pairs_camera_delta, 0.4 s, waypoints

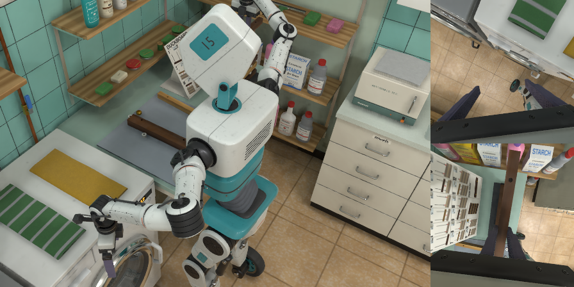R 133 -519 2100, -4 71 71, 86 39 -34, 24. L -338 371 1459, -4 71 70, -9 -70 71, 128. Base. Camera 2254, 5 -71 -71

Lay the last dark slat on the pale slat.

R: position x=+0 y=+6 z=+8 rotation rx=+0.1 ry=+0.1 rz=+0.0 grip=-24 | L: position x=+0 y=+0 z=+0 | base forward=+0 left=+0 turn_left=+0.0
